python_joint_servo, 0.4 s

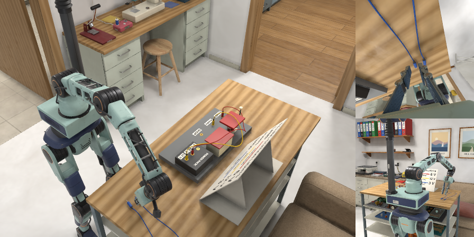R joints 8 68 -9 53 9 89 -1, 545 -102 65, -48 13 -87, -27 -96 0, 26. Torso joints 439. Base. Camera 1143 -631 1201, -46 59 -66, 78 62 1
arm.servo_j([0.144, 1.189, -0.155, 0.925, 0.159, 1.560, -0.012])
arm.gripper.move(0.026)
torso.move(0.439)
base.move(0.000, 0.000, 0.000)

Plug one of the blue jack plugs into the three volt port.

arm.servo_j([0.157, 1.341, -0.142, 0.767, 0.160, 1.723, 0.002])
